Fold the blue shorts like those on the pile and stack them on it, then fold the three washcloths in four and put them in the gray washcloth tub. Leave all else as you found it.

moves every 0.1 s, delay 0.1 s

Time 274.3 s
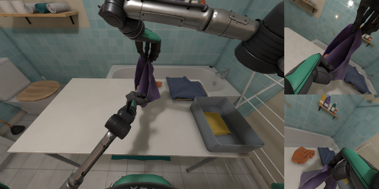C544 R505549356508598516569483570000t512538623i521549625m506553627r487547621l472549609e563515301 L506589336577540550554500416000t513462625i522451625m504452626r488453622l472452609e430607235 E500541

hold
hold
hold
hold
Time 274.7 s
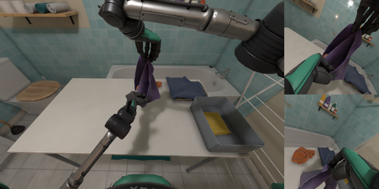C544 R505549356508598516569483570000t512538623i521549625m506553627r487547621l472549609e563515301 L506589336577540550554500416000t513462625i522451625m504452626r488453622l472452609e430607235 E500541

hold
hold
hold
hold
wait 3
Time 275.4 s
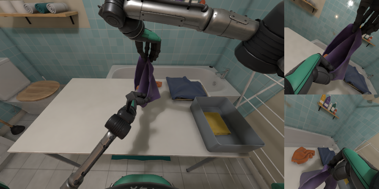C544 R505549356508598516569483570000t512538623i521549625m506553627r487547621l472549609e563515301 L506589336577540550554500416000t513462625i522451625m504452626r488453622l472452609e430607235 E500541

hold
R503501500501498502500 L495499500499501501500
R508503500502496504500e519496496 L489498500499503502500
R512505500502493505500e528494493 L483496501498505503500
R515506499502491507500e534499492 L479493501498505504500
